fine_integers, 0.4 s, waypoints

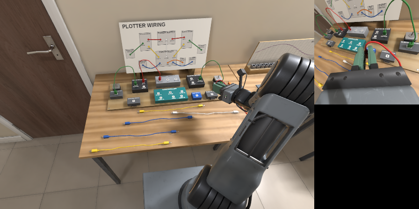R 508 -191 163, 84 45 -31, 44 -89 -12, 11. Base. Head -7 52. Camera 15 158 693, 62 -7 -78, -11 -99 0
50823,-19121,16261,-22465,-4185,-15845,1076,0,0,0,-1135,8990

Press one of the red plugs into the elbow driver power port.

64650,-15627,12399,-22896,-3236,-18278,0,1,-2,-3,-1133,8991
